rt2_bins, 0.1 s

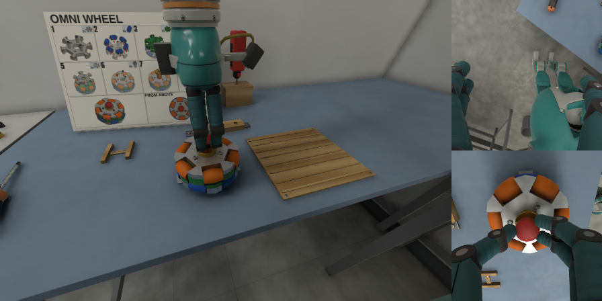R 342 -188 97, 0 0 -100, -86 51 0, 21, tips 0 -20 145, 12 17 146, -12 19 147. L 362 239 451, 0 0 -100, 0 -100 0, 126, tips 0 75 145, 12 -74 147, -12 -74 147. Base. Head -46 41. Camera 167 -60 247, 53 -54 -65, -71 -70 0

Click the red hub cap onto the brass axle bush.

0 128 128 127 128 128 128 251 128 128 128 128 128 128 128 128 128 128 128 128 128 128 128 0 128 128 128 128 128 128 128 128 128 128 128 128 128 128
